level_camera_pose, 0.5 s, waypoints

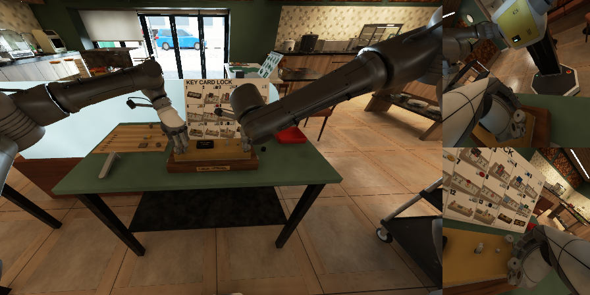R 102 345 456, -1 100 0, 50 1 86, 33, tips 15 26 134, 26 75 135, 7 75 135, -11 43 71. L -169 345 442, 1 100 1, -72 0 70, 33, tips 14 -26 134, 25 -75 136, 7 -75 135, -11 -44 71. Base. Camera 443, 0 62 79, 100 0 0
R526586364499600500550501586033t500500500i500500500m500500500r500500500 L458586361501600501428500570033t500500500i500500500m500500500r500500500 B500500500

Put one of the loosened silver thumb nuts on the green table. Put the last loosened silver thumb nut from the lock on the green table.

R526587364501600500559500581033 L458587360500600500436500577033
